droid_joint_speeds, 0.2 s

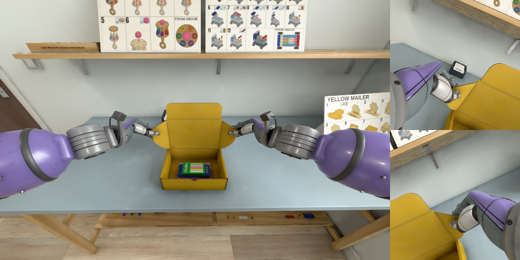R joints 102 63 -80 119 27 -44 129, 601 -143 179, 41 71 -58, 87 -50 0, 0, tips 15 40 124, 22 53 125, 4 54 125, -12 53 122. L joints 103 64 -81 119 28 -43 128, 600 153 179, 41 -70 -58, -86 -50 0, 0, tips 15 -37 124, 21 -50 126, 4 -51 125, -12 -51 122. Torso joints 361. Base. Head 0 36. Camera 194 0 477, 81 0 -58, 0 -100 0

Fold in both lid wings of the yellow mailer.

[-0.16, -0.19, 0.13, 0.30, -0.45, -0.85, 0.57, 1.00, 0.000, 0.000, 0.000, 0.000, 0.000, 0.000, 0.000, 0.000, 0.000, 0.000, 0.000, 0.000, -0.17, -0.16, 0.14, 0.31, -0.47, -0.81, 0.61, 1.00, 0.000, 0.000, 0.000, 0.001, 0.004, -0.006, 0.000, 0.000, 0.000, -0.001, -0.009, 0.000, 0.000, 0.000, 0.000, 0.00, 0.00, 0.00]
